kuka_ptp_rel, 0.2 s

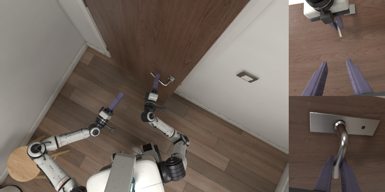R joints 12 22 -25 126 -38 -81 -34, 552 -312 280, 85 -48 -22, -16 17 -97, 17. L joints 83 35 -114 117 132 40 35, 498 -78 303, 60 -80 0, 0 0 -100, 45. Torso joints 380. Camera 285 -158 1516, 14 -4 -99, -27 -96 0

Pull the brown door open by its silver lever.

R: PTP_REL {A1 0.10, A2 0.08, A3 0.06, A4 -0.08, A5 0.28, A6 0.07, A7 -0.17}
R: GRIP(56.7)
